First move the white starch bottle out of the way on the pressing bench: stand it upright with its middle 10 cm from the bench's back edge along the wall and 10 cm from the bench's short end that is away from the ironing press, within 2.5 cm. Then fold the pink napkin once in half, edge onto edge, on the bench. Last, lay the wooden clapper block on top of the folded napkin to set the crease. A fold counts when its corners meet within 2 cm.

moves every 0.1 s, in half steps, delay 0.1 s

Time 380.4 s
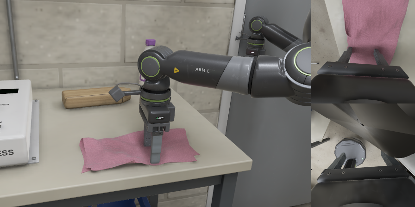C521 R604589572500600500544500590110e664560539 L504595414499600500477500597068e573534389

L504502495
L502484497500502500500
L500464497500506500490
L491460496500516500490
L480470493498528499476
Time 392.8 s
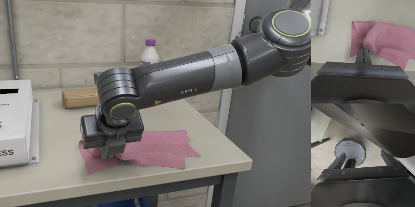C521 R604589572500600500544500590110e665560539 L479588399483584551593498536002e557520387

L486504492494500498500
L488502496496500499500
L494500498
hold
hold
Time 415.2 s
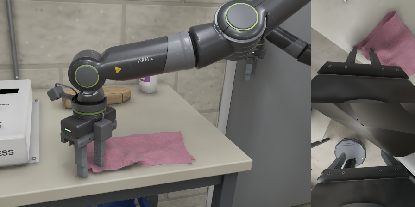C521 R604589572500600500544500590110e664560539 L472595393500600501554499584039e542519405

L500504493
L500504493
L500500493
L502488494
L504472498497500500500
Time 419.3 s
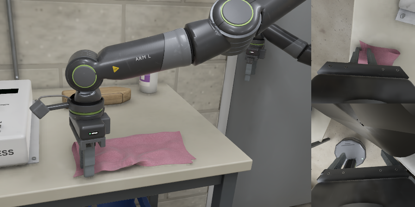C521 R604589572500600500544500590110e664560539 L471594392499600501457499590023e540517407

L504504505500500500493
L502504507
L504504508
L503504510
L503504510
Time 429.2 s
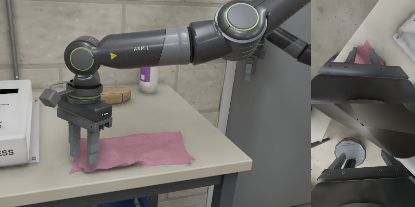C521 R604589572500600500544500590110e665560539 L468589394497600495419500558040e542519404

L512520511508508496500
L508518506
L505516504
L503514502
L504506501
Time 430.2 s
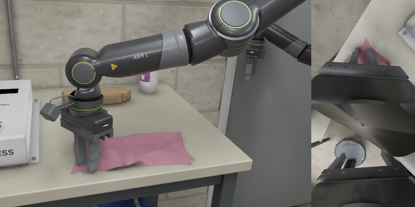C521 R604589572500600500544500590110e664560539 L470595396499600500422499562026e539518408

hold
hold
hold
hold
hold
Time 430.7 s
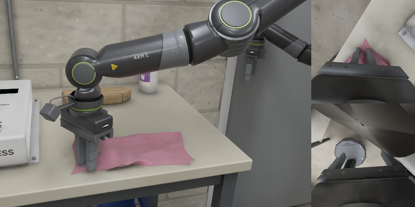C521 R604589572500600500544500590110e664560539 L470595396499600500422499562021e540518408

L506504499500500500490
L506504499500500500490
L507504500
hold
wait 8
L507504500498500499510
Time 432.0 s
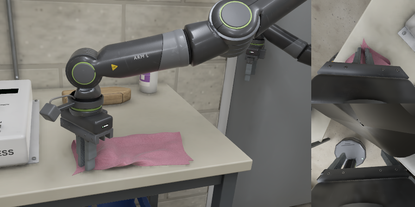C521 R604589572500600500544500590110e664560539 L470595396498600500422499562012e540518408

L507504500500500497519
hold
L506504502500498500509
hold
L506504502500500500510
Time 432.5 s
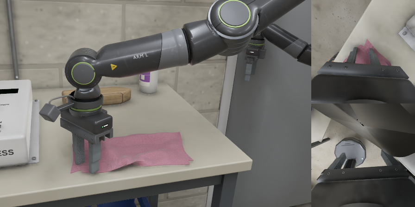C521 R604589572500600500544500590110e664560539 L470595396499600500421499562039e539518408

hold
L506504502498500499509
hold
L505504504500500500510
hold
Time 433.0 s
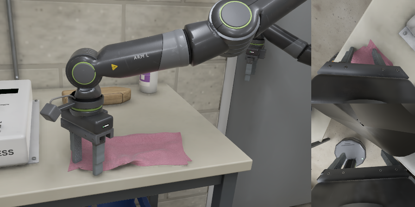C521 R604589572500600500544500590110e664560539 L470595396499600500422500562057e540518408

L506504502
hold
hold
hold
L506488502498496499471
L507472500500490497500
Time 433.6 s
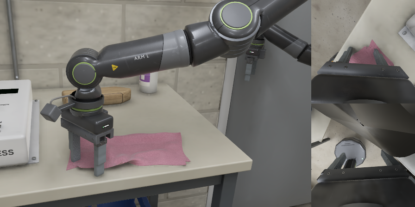C521 R604589572500600500544500590110e664560539 L470594397499600500421499562066e540519408

L505472496498480499500
L505480496498470499500
L505488496500466500500
L504492495500466500500
L504494495500466500500
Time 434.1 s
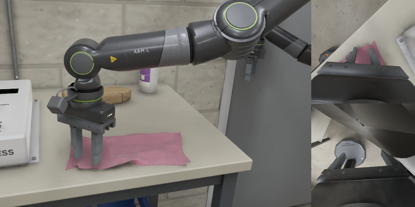C521 R604589572500600500544500590110e665560539 L470590396500600499409500541037e541519405

L502492497500466500500
L502492497499470502500
L502494497499476502500
L504496498500486500500
hold
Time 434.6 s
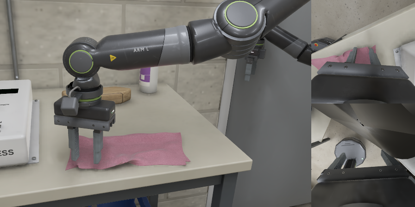C521 R604589572500600500544500590110e665560539 L470589394500600499401500515037e541518404

hold
L505498504500488503500
L506502505500476503500
L506506505500470500500
L505508506500468500500
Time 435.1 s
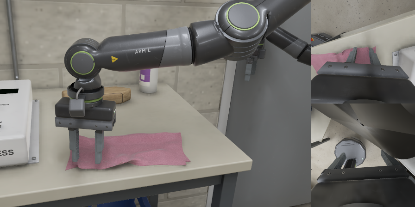C521 R604589572500600500544500590110e665560539 L470590395499600499400499502037e542519404

L505512506500476503500
L506516505500486503500
L506518502
L504516501500498500500
L503508502
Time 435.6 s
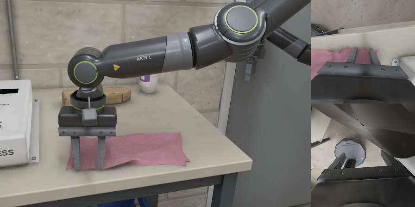C521 R604589572500600500544500590110e665560539 L471594395499600500401498486037e542520406

hold
hold
L504504501498500499490
L504504501498500499490
L504504501501502498490
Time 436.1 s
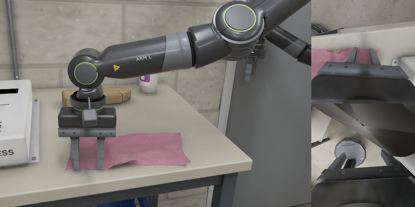C521 R604589572500600500544500590110e664560539 L471594396498600499401498485037e541520407

hold
L504504501500500500500
L507504500498500499490
hold
L512504501
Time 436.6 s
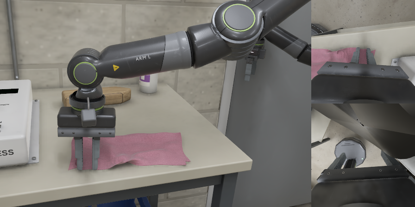C521 R604589572500600500544500590110e664560539 L470594396498600499401498486020e541519407

L516504502501500498492
L517504500
L517504500
L517504500
L516504502
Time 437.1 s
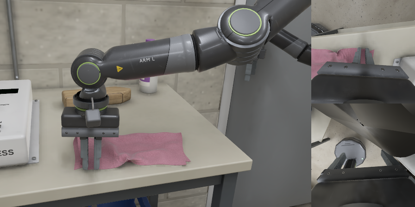C521 R604589572500600500544500590110e664560539 L472594396498600500401498486012e544521405

L512504501
hold
hold
L508504499498500499509
L508504499500500497517
L503504500
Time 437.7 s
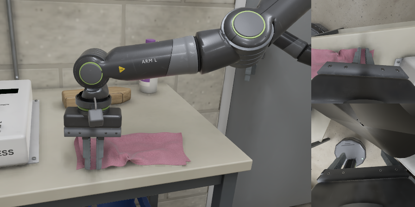C521 R604589572500600500544500590110e664560539 L473594396498600499401498486012e545522403

L498504499500500497525
L498504499
L496504499
L496504499
L496504499
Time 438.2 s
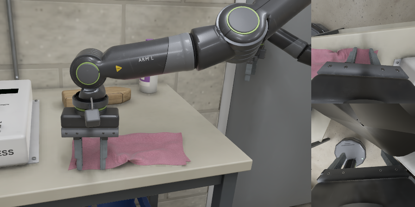C521 R604589572500600500544500590110e664560539 L472594396499600500401499486037e542520406

L500504500499500502500
L502506501499500504494
hold
L506506499500500500493
L504506501498500499504
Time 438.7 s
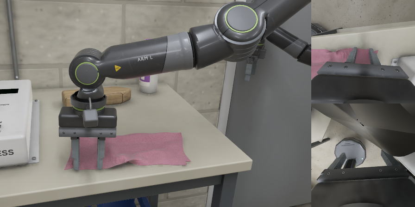C521 R604589572500600500544500590110e664560539 L471594396497600499401497485037e542520406

hold
L507506500500502500500
L507506500500502500494
L510506500500500500500
L512506501500500500490
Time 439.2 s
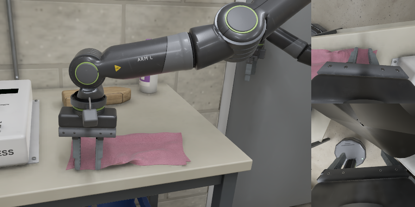C521 R604589572500600500544500590110e664560539 L470594396497600499401497486031e542520406

L514506501500500500490
L514506501500500500490
L514506501
L514506501500500500500
L514506501499500502500
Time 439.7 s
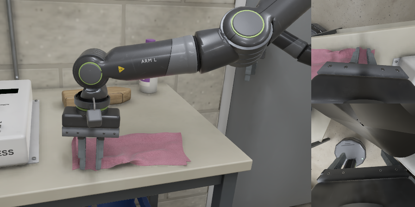C521 R604589572500600500544500590110e664560539 L472594396496600499401496486022e545522403

L514506501499500502490
L512506501
hold
hold
hold
hold
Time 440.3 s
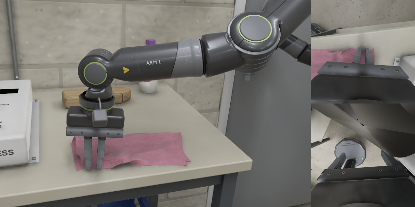C521 R604589572500600500544500590110e664560539 L473594396494600499401494485012e548524401

L507506500500500500507
hold
hold
L507506500500502497500
hold
hold
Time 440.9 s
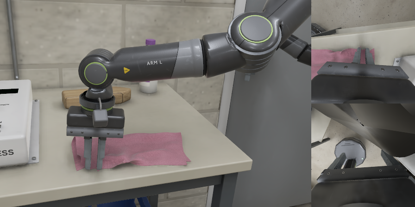C521 R604589572500600500544500590110e664560539 L473594396494600499401494486018e548524401

L504506501500500500507
L500506500500500497500
L498506499500500497506
L497506500500500497500
L498506499500500497506
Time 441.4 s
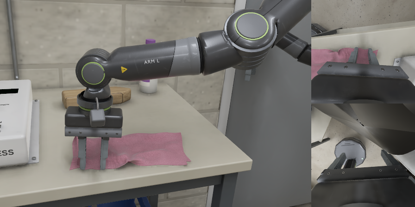C521 R604589572500600500544500590110e664560539 L473594396496600499401496486031e546523403

L496506499
L497506498
L498506499
L500506500
hold
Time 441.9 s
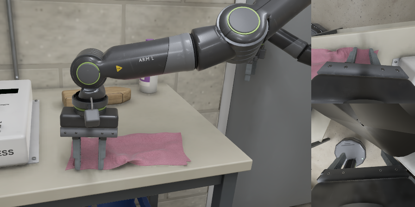C521 R604589572500600500544500590110e664560539 L471594396497600499401497486037e543521405

L503500500500500497500
L506492502501500496500
L510476503
L515458504
L515458504
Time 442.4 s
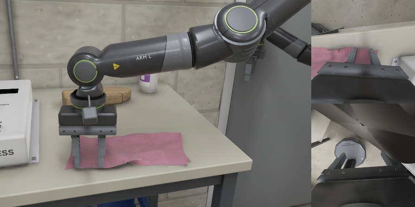C521 R604589572500600500544500590110e664560539 L471593396499600500401499485037e543520404

L510478503
hold
hold
L502498501
hold
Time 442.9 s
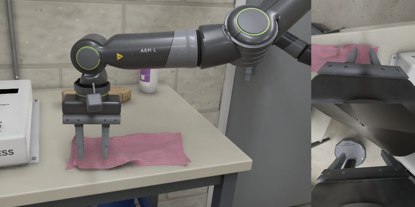C521 R604589572500600500544500590110e665560539 L473588396499600500401499486037e546521400

hold
hold
L503496500
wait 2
L504498501
L507498500498502499528
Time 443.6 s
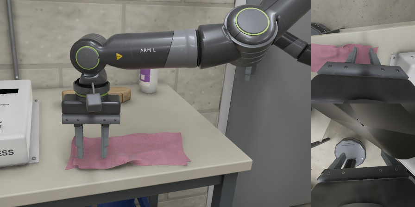C521 R604589572500600500544500590110e665560539 L473587396499600500401499486037e546521400

L521498506500504500500
L539500512500506500500
L562502514500510500500
L572504517502512501500
L564518516502510501500
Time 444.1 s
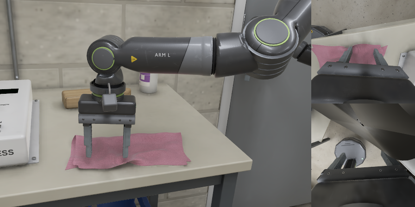C521 R604589572500600500544500590110e665560539 L483588399499600499400499492065e554524394

L544530511500508500500
L524534508
L508528503
L502514501
L503508500502500501505
